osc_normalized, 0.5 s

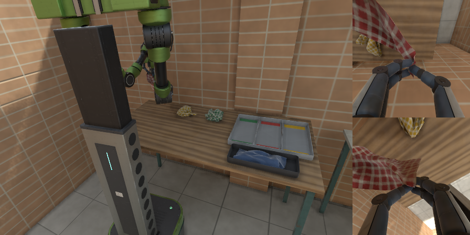R 486 30 344, 0 1 -100, -60 -80 -1, 0, tips 0 -5 142, 12 7 144, -12 6 144. L 653 174 346, 14 -1 -99, 20 98 2, 0, tips 0 4 141, 12 -6 144, -12 -7 144. Base. Camera -775 -643 771, 81 35 -47, 35 -93 -8

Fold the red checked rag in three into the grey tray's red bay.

[0.004, -0.002, 0.053, 0.000, 0.000, 0.000, 0.99, 0.000, 0.000, 0.000, 0.000, 0.000, 0.000, 0.000, 0.000, 0.000, 0.000, -0.004, 0.052, 0.000, 0.000, 0.000, 1.00, 0.000, 0.000, 0.000, 0.000, 0.000, 0.000, 0.000, 0.000, 0.000, 0.000, 0.000, 0.000]
